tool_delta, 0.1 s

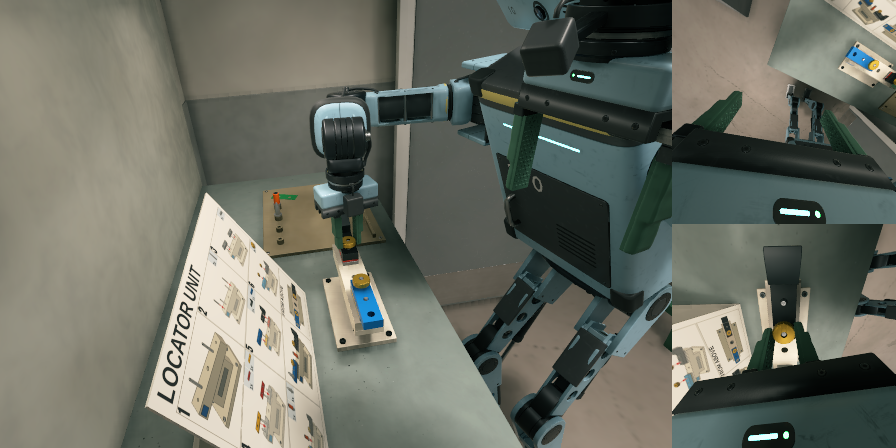R 1 424 649, 0 100 1, 93 0 36, 28. L 194 168 300, 0 100 0, -36 0 93, 110. Base. Camera 1407, -3 51 86, 100 5 0

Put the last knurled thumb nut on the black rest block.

R500500500501500504472 L500500500 B500500500
